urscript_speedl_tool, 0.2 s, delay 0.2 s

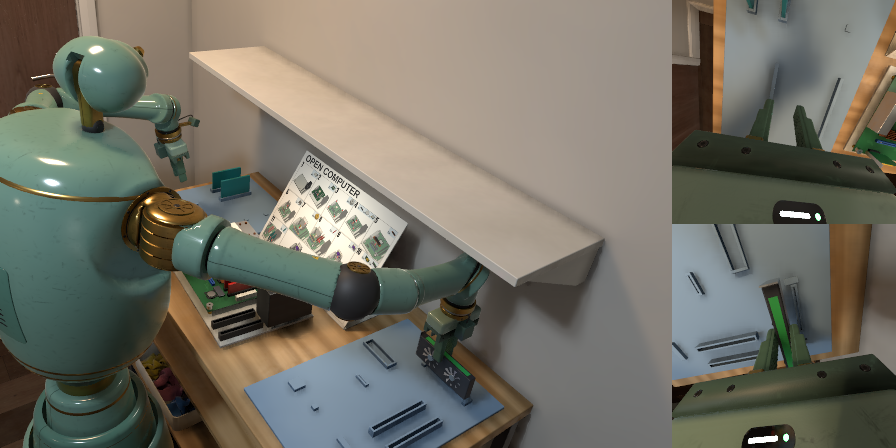R 325 861 906, 0 100 1, 82 -1 57, 18. L -358 818 1496, 16 98 12, 58 0 -81, 29. Base. Camera 964, 6 53 85, 99 -11 0

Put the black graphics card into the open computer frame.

speedl(in_tool([0.003, -0.067, -0.021, 0.00, 0.00, 0.00]), a=5) # right
rq_move(234) # right
speedl(in_tool([0.000, 0.000, 0.000, 0.00, 0.00, 0.00]), a=5) # left
rq_move(187) # left
set_base([0.000, 0.000, 0.00])
